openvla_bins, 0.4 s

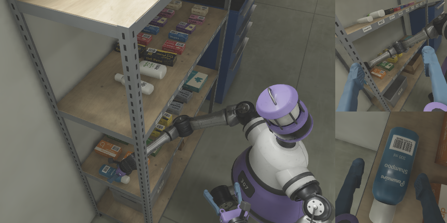R -284 334 1551, -57 44 70, 36 -63 69, 88. L 190 279 1012, -25 -65 72, 97 -18 18, 100. Camera 1404, 0 -69 -72

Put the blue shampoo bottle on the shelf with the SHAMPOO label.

117 135 145 128 132 134 224 128 128 128 128 128 128 255
